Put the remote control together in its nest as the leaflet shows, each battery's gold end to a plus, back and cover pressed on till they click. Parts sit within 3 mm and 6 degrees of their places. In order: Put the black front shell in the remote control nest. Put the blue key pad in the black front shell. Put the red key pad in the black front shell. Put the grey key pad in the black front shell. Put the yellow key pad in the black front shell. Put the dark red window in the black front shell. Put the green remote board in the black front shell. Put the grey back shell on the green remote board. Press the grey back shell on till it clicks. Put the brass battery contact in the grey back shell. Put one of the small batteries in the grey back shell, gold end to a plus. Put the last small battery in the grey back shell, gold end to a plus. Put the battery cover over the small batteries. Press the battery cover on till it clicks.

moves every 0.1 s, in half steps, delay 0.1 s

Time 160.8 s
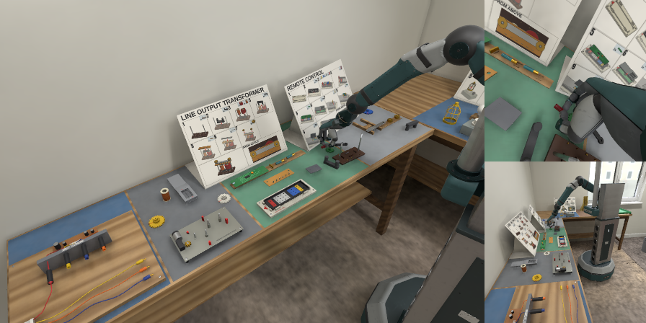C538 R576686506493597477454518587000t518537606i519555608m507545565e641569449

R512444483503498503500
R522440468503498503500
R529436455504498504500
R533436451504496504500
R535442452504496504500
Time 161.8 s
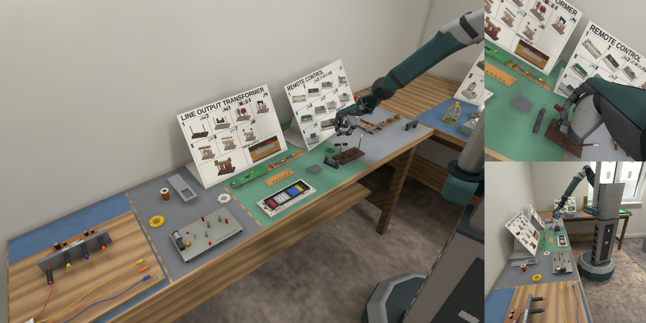C538 R585663492488598482451510587000t518537606i519555608m507545565e653546435

hold
B496500497
B489500491
B481500484
B473500479
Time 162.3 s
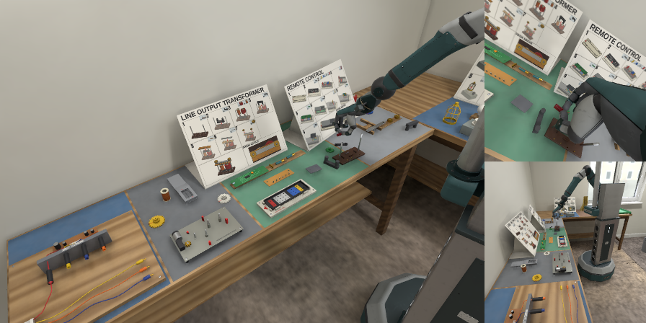C538 R585663492488598482452510587000t518537606i519555608m507545565e652547434

R500500500 B466501473
R501500501 B458501466
B452502461
B446502456
B441502451
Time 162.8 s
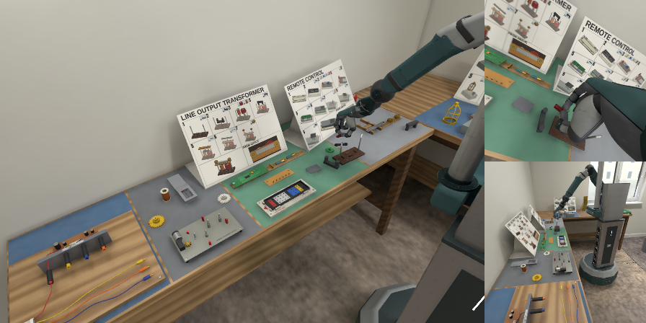C538 R584663489486598483462510592000t518537606i519555608m507545565e645547424

B436503448
B431503443
B428504441
B426504438
B426504437
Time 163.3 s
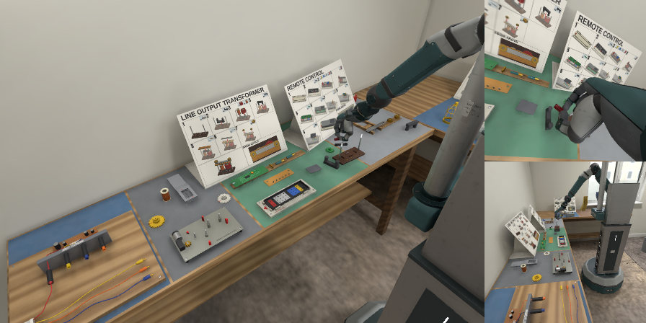C538 R581663483483598486481510598000t518537606i519555608m507545565e628547408

R503500500 B425504438
B425505437
R500500500 B426505439
B429504442
B432504446
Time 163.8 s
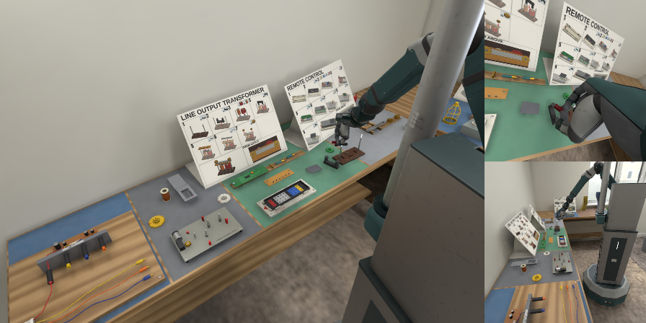C538 R578663478481598491504510599000t518537606i519555608m507545565e606546394

B436504447
B440503451
B445503456
B452502461
R500500500 B459502467
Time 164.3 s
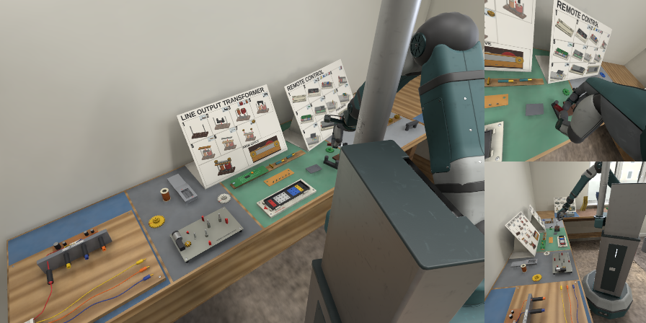C538 R573663474480598494522510597000t518537606i519555608m507545565e585547386

B466502472
B473501478
B481501487
R500500500 B489501493
hold
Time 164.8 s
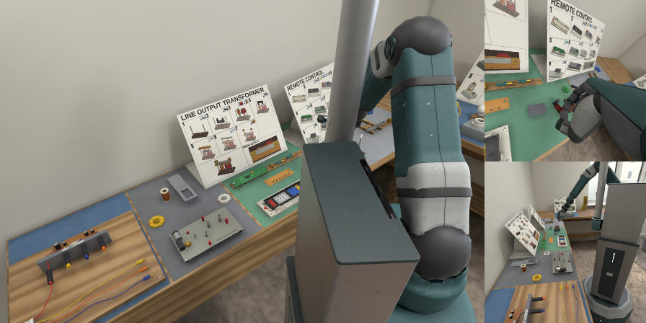C538 R570663473479598496531510594000t518537606i519555608m507545565e573547384

hold
hold
hold
hold
hold
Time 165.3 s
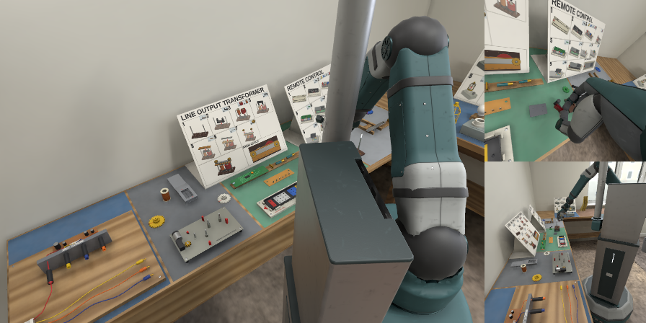C538 R569663473479598496531510594000t518537606i519555608m507545565e573547384

hold
hold
R499524490 B500500500
R497550480503500500500
R498570472
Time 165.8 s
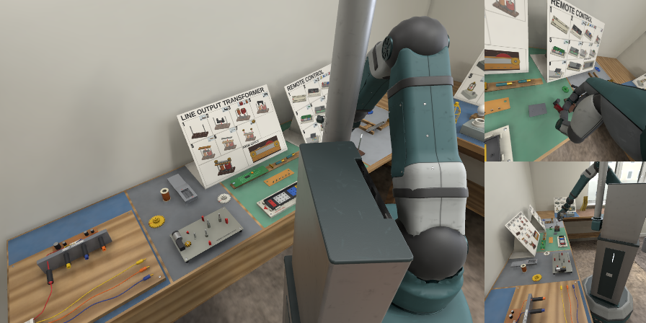C538 R569666471479598496532510594000t518537606i519555608m507545565e573548385

R498578469504500501500
R497582475
R497580486503500500500
R497574494
R496566499
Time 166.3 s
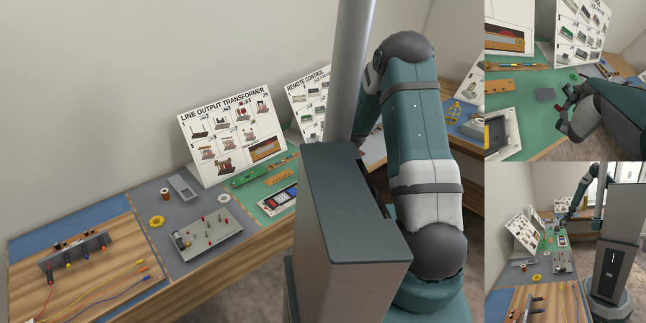C538 R569684466479598499532508595000t518537606i519555608m507545565e573556393

R494552500
R496540501500498500500
R497522500
hold
hold
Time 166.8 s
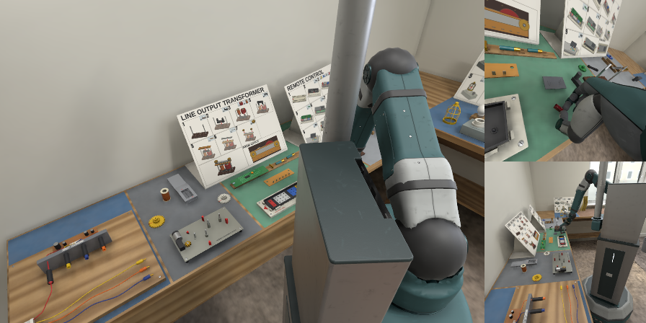C538 R567697466479598498531508595000t518537606i519555608m507545565e572564399

hold
hold
R500504500501502501500
R497508500503504503500
R496510499
R499508499
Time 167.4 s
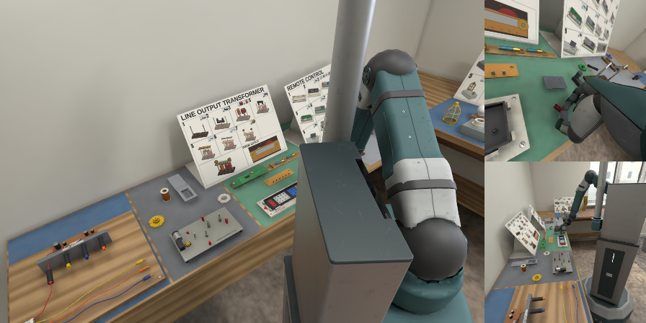C538 R567698466477597500532507594000t518537606i519555608m507545565e572565400

R500506500
R500504500
hold
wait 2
Rt500502499i500498499
Rt499500500i500499500
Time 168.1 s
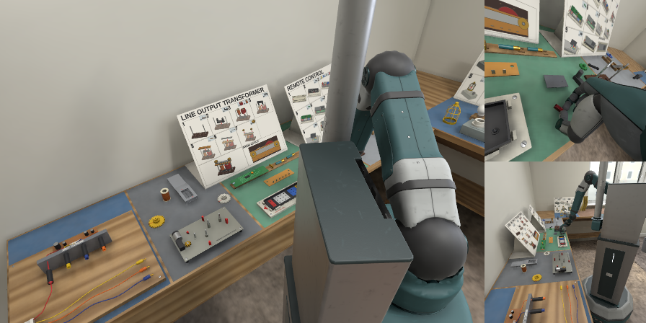C538 R567699466477597500532507594000t518537606i519555608m507545565e572566401

Rt500498500i500502500
Rt500496501i499504500
hold
Rt500498500i500504500m500500501
Rm500499505
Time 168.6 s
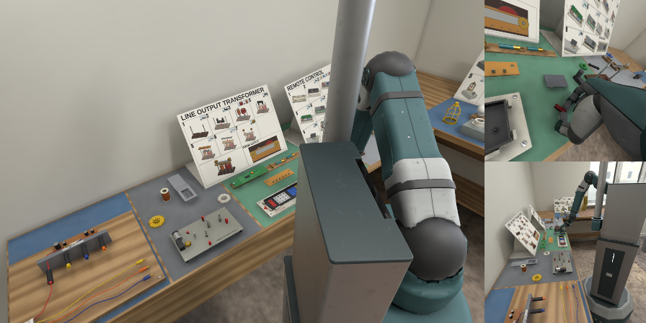C538 R567699466477597500532507594002t518534607i518558608m507545565e572566401

Rm500500506
Rm500500506
Rm500500504
hold
Rm500500502
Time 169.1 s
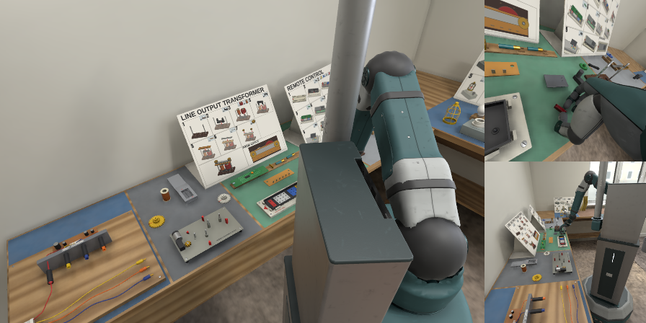C538 R567699466477597500532507594004t518534606i518561608m507544573e572566401

R500496500
R500488500
R500480500
R501474499
R501470499
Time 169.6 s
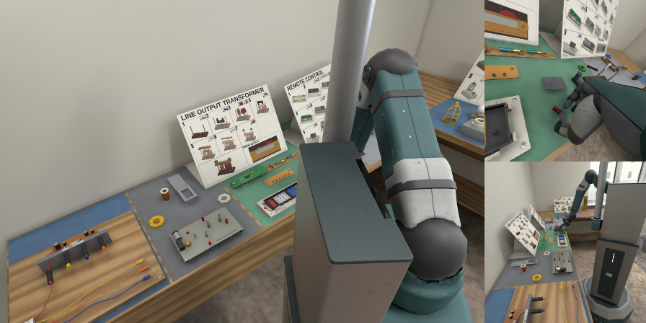C538 R567696466477597500532507594004t518533606i518561608m507544574e572565400

R501466499
R500474500
R500486500
hold
hold
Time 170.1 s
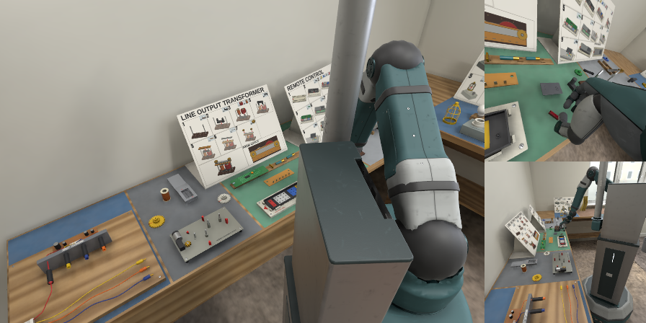C538 R567690466478597500532507594004t518533606i518561608m507544574e572560396

hold
R499478499t499492499i498510499
R499458499t499490500
R494448494501492496500i499507500
R492450491502484490500
R490462487502476484500
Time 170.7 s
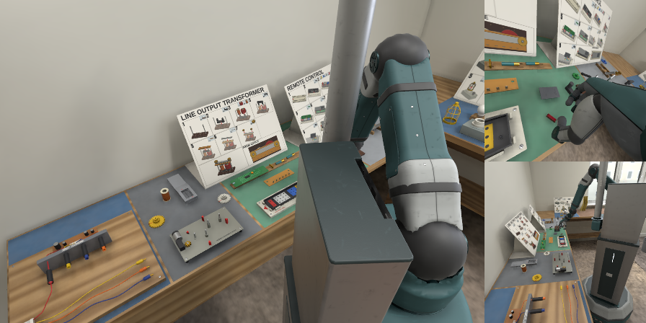C538 R567683466479598500531506595017t517525606i517570607m507544574e572555392

R487478484502472482500
R487488484502470482500
R487492484502470482500
R489494483503472483500
R488494481503472483500
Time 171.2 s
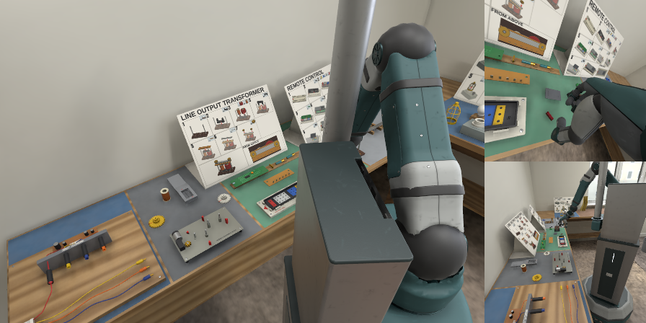C538 R565677462494600499507502600019t517524606i517570608m507544574e570550387

R489494483503474483500
R490494487503478486500
R494498491500486492500
hold
hold
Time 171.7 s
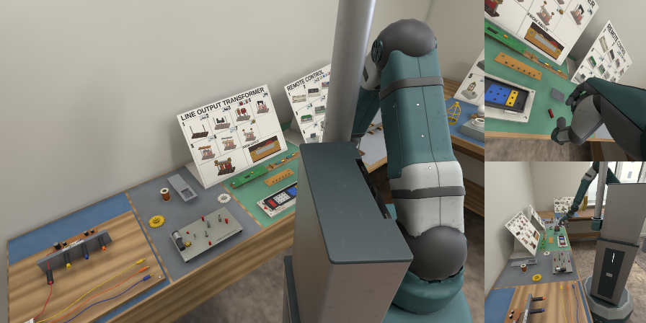C538 R563676458507600501487500599019t517524606i517570608m507544574e569548385

hold
B504500504
B511500512
B519500521
B527501528
